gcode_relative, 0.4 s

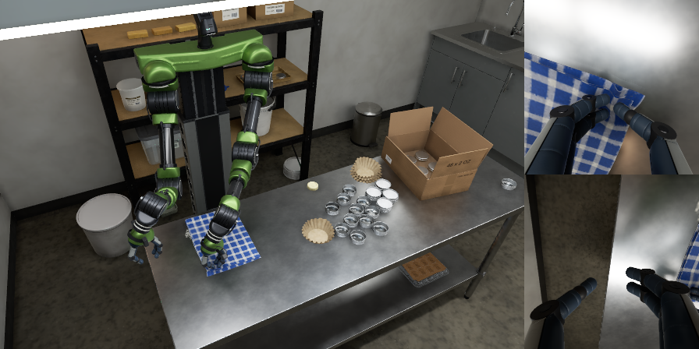R 580 -463 115, 0 2 -100, -22 97 2, 40, tips 0 -29 145, 12 28 147, -12 28 147. L 645 -233 20, 0 2 -100, 21 -98 -2, 5, tips 0 11 144, 12 -11 146, -12 -10 146. Camera 1586 -471 1241, -70 33 -63, 43 90 0

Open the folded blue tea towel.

T1 G91 G1 X0.0 Y0.0 Z0.0 A0.0 B0.0 C0.0 S40.4
T2 G91 G1 X-0.2 Y0.0 Z1.4 A0.0 B0.0 C0.0 S28.4
T2 M100 (thumb) 0.0 11.3 0.5
T2 M100 (index) 0.0 -11.2 1.1
T2 M100 (middle) 0.0 -10.1 -0.2
